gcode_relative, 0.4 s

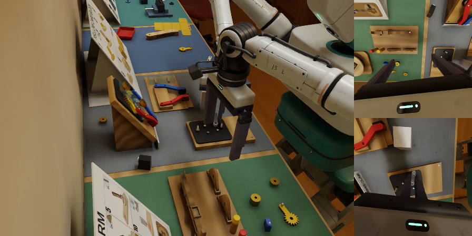R 334 -156 44, 0 0 -100, -88 48 0, 12. L 439 40 167, 0 0 -100, 0 -100 0, 128. Base. Camera 780 531 700, -31 -71 -64, -93 37 5

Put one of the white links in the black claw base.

T1 G91 G1 X0.3 Y-0.3 Z-2.9 A0.0 B0.0 C0.0 S0.2
